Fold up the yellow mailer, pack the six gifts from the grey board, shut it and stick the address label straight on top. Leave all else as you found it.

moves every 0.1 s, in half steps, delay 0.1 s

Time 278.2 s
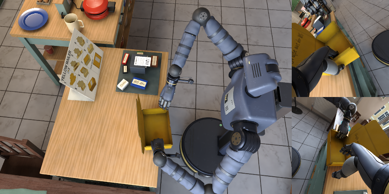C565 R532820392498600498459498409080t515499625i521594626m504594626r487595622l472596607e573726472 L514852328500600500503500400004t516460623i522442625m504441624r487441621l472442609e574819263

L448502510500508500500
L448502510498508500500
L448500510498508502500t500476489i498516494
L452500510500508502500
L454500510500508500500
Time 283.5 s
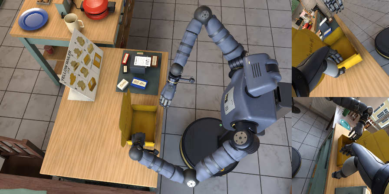C565 R532820393499600499458499409080t515499625i521594626m504594626r487595622l472596607e573726472 L488837331499600500492500400021t515470624i521433625m504434625r488433621l473431609e552810278

L494516490t500503501i500500501
L500526498500498500500
L502524500m500498501
Lt500501500
L500524498m500496501
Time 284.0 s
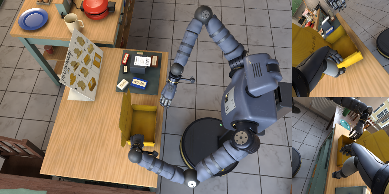C565 R533820393499600499458499409080t515499625i521594626m504594626r487595622l472596607e573726472 L487838330499600501494501400022t515472624i520435625m504437624r488433621l473431609e552810278

hold
Li501498501m500495502
L500520496i501497501m500494502
L500502496
L500482494496500498500t500503500i501493501m500490502r500497500l500497500
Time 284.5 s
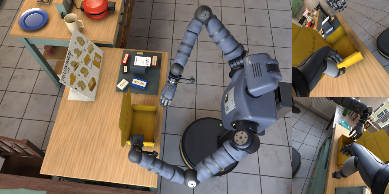C565 R533820393499600499458499409080t515499625i521594626m504594626r487595622l472596607e573726472 L487838330499600501494501400023t515473624i521435625m504435624r488433621l473431609e552810278

L507462480498492500500m500491502
L516450461498482500500t500504500i500497500m500497500r500496500l500497500
L527462441500474500500t500507500i499496499m500497499r500493500l500494500
L533480428500470500500t500504500i499498499m500500499r500496500l500496500
L532490420500466500500t500509500i500492500m500493500r500491500l500491500
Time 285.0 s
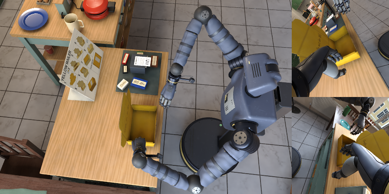C565 R532820393499600499458499409080t515499625i521594626m504594626r487595622l472596607e573726472 L492829318500600500512500401039t515480624i521427625m504425625r488426621l473424609e559809267

L532492420500466500500t500504500i500496500m500497500r500497500l499497500
L532490422500466500500t500511500i500490500m500490500r500490500l500490500e567482433
L532490422500466498500t500503500i500497500m500498500r500497500l500498500
L532490422500466498500t500509500i500491500m500491500r500491500l501494500
L531492426500468500500t500503500i500497500m500497500r500497500l500498500
